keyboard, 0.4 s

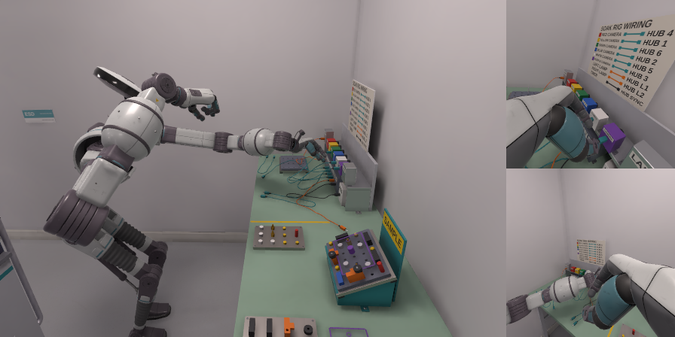R -187 262 1142, 5 78 63, 94 -25 24, 9, tips 21 37 153, 23 79 155, 9 54 92. L 333 558 1409, 75 64 -15, -29 11 -95, 12, tips 21 -35 153, 23 -82 155, 9 -54 92. Base. Camera 786, -1 40 92, 100 4 0

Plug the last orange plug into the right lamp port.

L> d8 f11 s85 i3 e12
